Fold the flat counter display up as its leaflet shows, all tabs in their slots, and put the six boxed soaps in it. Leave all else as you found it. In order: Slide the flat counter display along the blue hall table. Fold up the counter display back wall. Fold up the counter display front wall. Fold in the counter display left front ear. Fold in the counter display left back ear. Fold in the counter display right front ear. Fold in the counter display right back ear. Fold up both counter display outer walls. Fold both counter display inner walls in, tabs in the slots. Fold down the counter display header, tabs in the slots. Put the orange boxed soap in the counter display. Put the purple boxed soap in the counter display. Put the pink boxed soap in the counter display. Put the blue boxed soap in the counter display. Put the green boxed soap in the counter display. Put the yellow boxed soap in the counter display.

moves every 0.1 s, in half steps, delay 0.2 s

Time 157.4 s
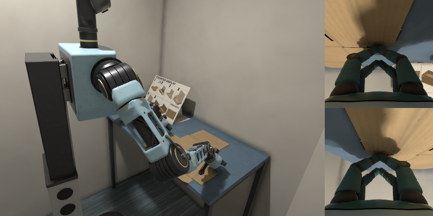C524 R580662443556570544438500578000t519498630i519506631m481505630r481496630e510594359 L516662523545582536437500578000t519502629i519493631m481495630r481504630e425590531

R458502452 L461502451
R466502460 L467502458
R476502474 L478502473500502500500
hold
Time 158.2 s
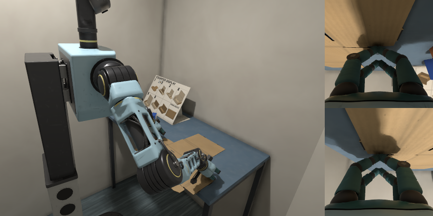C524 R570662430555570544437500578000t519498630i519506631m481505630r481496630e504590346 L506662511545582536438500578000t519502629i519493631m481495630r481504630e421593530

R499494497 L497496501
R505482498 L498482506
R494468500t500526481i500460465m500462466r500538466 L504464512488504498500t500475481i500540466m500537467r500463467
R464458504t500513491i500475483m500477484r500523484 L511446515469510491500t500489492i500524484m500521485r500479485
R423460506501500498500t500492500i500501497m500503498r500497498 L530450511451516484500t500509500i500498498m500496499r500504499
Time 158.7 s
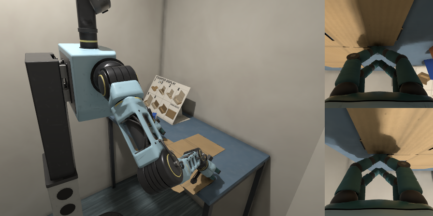C524 R570661430555571544437500578000t519498630i519506631m481505630r481496630e504590345 L506662511545582536438500578000t519502629i519493631m481495630r481504630e421592530

R386464509t500481501i500515500m500517501r500483501 L554468505435522480500t500525502i500480501m500477502r500523502
R367476512503502497500t500486502i500512501m500513501r500487501 L578488497427524477500t500514502i500487501m500486502r500514502
R367486512t500481502i500520502m500520502r500480502 L598498490426522475500t500520502i500478502m500478502r500522502
R373494514503500497500t500494501i500508501m500508501r500492501 L607502487431520474500t500505500i500493500m500493500r500507500
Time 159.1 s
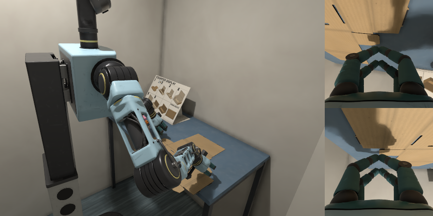C524 R560655430556570544437500578002t519490630i519508629m481508629r481492630e501588341 L511655512552584513445522580004t519511630i519491630m481491629r481509630e416587536

R368496515503500497500t500485500i500517500m500516500r500484500 L602500491444516477500t500515500i500484500m500485500r500516500
R361498518t500495500i500506500m500506500r500494500 L582496497458510480500t500517500i500482500m500483500r500518500
R356498519503500497500t500485500i500517500m500516500r500483500 L551496500475504486500i500484500
R356504519t500496500i500505500m500506500r500494500
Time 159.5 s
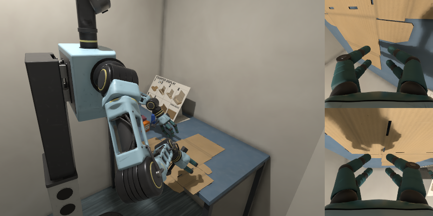C524 R539653432557569545438500578034t519474632i519525631m481525631r481475631e490590337 L527656508561575474459558571038t519527631i519473631m481473631r481527631e425584536

R361522518503500497500t500485500i500516500m500516500r500484500
R377540516t500487499i500513499m500514499r500487499 Lt500504500i500495500m500494500r500505500
R417550510 L503498499498498499500
R456550505 L505496498497496501500t500507500i500493500m500493500r500507500
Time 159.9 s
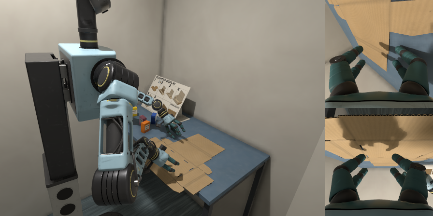C524 R516654435558568546438500578058t519463632i519537632m481537631r481463632e476594337 L533656508564568465464567565068t519543631i519458631m481458632r481542632e429586533

R485542501i500503500m500502500r500497500 L509496493495494502500
R494534498500500500500 L515496482494494504500
R499522497 L530500460494494504500
L539502442495494502500t500499500i500502500m500501500r500499500
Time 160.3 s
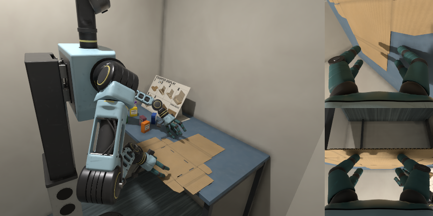C524 R505662436558567546438500578080t519451631i519548631m481548631r481452631e467597340 L534655508565568465463568563080t519549632i519452631m481452632r481548632e430586533

L538504437t500493500i500511500m500511500r500489500
R498496499 L528504448t500494500i500506500m500505500r500495500
R498480499 L512510474500500500500t500493500m500504500r500495500
R503464503 L497514497t500489500i500516499m500516499r500484499
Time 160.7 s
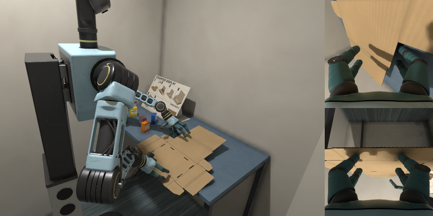C524 R505665436558567546438500578082t519451631i519549631m481548631r481451631e467597341 L540656500565568465460569560079t519548632i519453631m481453632r481548632e436587529

R516450514501500498500 L489518511t500474496i500538491m500538491r500462491
R537448531504500495500 L486518514t500464490i500554478m500554478r500446479
R568462553505500493500 Lt500468488i500545477m500545477r500455477
R587484569505500491500 Lt500508503i500484505m500483505r500515504
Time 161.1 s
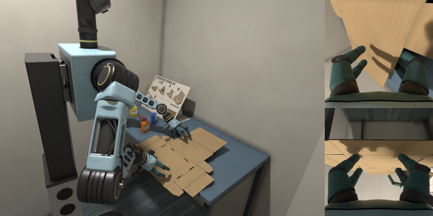C524 R506660437558567546438500578082t519451631i519549631m481548631r481451631e468597340 L541658498564568465460569559047t519534631i519470631m481470631r481531631e437588527

R591510570 Lt500520507i500475508m500470510r500521506
R578526561503500497500 Lt500523507i500472508m500464510r500524506
R549538540 Lt500509502i500484503m500483504r500518503
R525538520 L497494497508508495500i500497500m500496500r500506500
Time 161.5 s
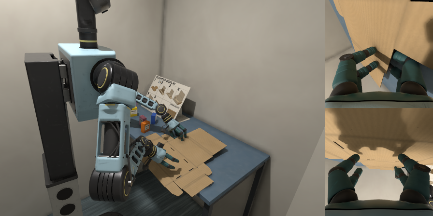C524 R519657447561564548438501578082t519451631i519549631m481548631r481451631e473602347 L540659499565567464460570559024t519522630i519481629m481484628r481521629e436589526

R508528507 L488486491532532482500t500502500i500503499m500504499r500498499e496486516
L480476484554556471500r500494499
Rt500501501 L475468480567570463500
L468464477570576460500t500497499i500505499m500505499r500494499
